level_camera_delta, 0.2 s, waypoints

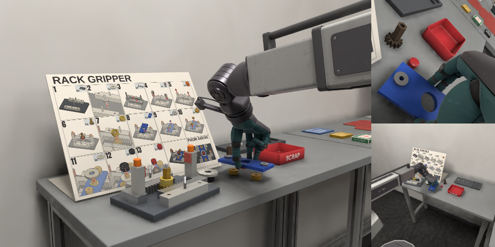R 152 235 850, 0 100 0, 66 0 76, 50, tips 15 14 122, 24 79 123, 6 79 123, -8 28 65, -17 31 56. Camera 280, 0 16 99, 100 1 0

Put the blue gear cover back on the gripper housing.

R500500500500500500486t503532491i499483498m500482495r500501498l500500501
